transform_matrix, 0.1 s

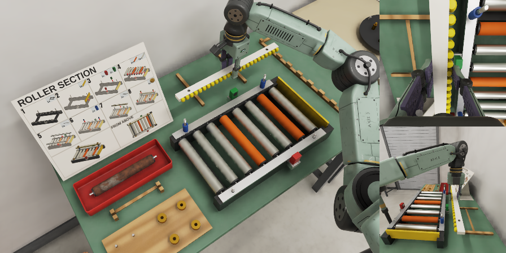R 797 -30 1011, 1 0 -100, -100 0 -1, 34. Base. Camera 236 486 1815, 46 -29 -84, -55 -84 -2
matrix: 0.003 -1.000 0.010 0.797 -1.000 -0.003 -0.004 -0.030 0.004 -0.010 -1.000 1.011; gripper: 0.034
base: 0.000 0.000 0.000

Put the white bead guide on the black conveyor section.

matrix: 0.004 -1.000 0.002 0.767 -1.000 -0.004 -0.001 -0.008 0.001 -0.002 -1.000 1.019; gripper: 0.020
